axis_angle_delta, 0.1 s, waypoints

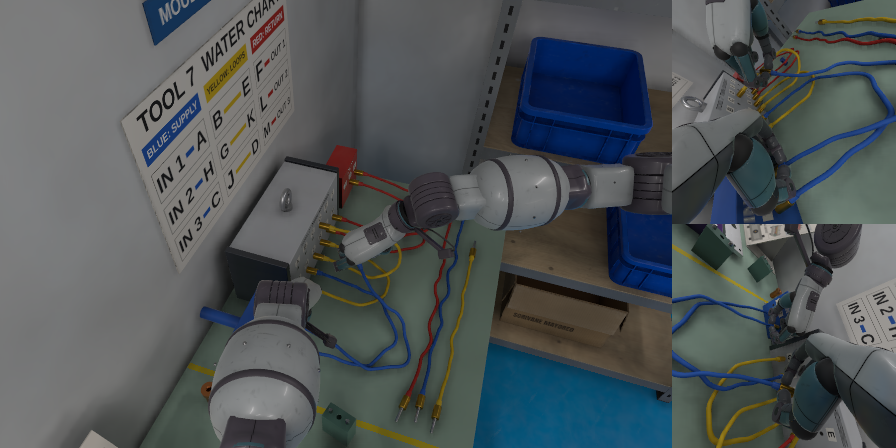R 697 -147 108, 40 -22 -89, 49 87 0, 1, tips 27 42 133, 29 71 135, 9 56 78. L 726 34 42, 22 15 -96, -31 95 7, 0, tips 27 -43 133, 27 -67 136, 9 -55 79. Base. Camera 308 429 961, 42 -54 -73, -80 -60 0

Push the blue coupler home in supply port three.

right position: 0.2 0.0 -0.1; rotation: -0.04 0.63 -0.78 0.3; gripper: 0.0; thumb: 0.1 1.3 -0.7; index: 0.1 -1.3 -0.8; middle: 0.0 0.0 0.0
left position: 1.2 0.7 0.0; rotation: -0.73 -0.66 0.20 0.4; thumb: -0.2 -1.0 -0.4; index: 0.2 1.0 -0.5; middle: 0.0 0.0 0.0
base: 0.1 0.0 0.0
